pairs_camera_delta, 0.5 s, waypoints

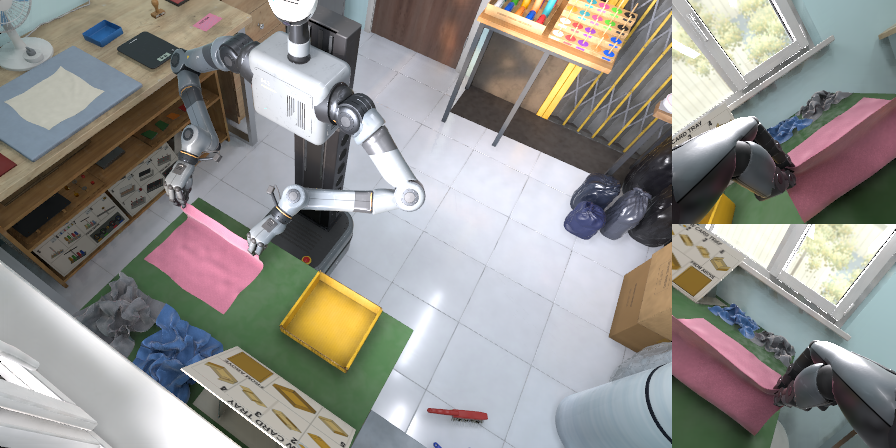R -513 -71 1383, -14 79 60, -40 50 -77, 0, tips 16 40 125, 24 50 125, 6 50 126, -13 41 60. L -262 79 1310, -37 67 65, 54 -41 73, 0, tips 17 -34 124, 23 -47 124, 6 -46 124, -13 -42 61. Base. Camera 1274, 8 -53 -84

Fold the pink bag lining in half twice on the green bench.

R: position x=-38 y=+36 z=-57 rotation rx=+15.6 ry=+11.8 rz=-4.3 thumb thumb_x=+3 thumb_y=+25 thumb_z=-9 index index_x=-1 index_y=-11 index_z=-4 middle middle_x=+0 middle_y=-11 middle_z=-6 ring ring_x=+0 ring_y=+1 ring_z=-2 | L: position x=-36 y=+37 z=-58 rotation rx=+18.0 ry=+7.5 rz=-4.6 thumb thumb_x=+2 thumb_y=-19 thumb_z=-7 index index_x=-1 index_y=+8 index_z=-4 middle middle_x=+0 middle_y=+6 middle_z=-3 ring ring_x=+0 ring_y=+0 ring_z=-2 | base forward=+0 left=+0 turn_left=+0.0
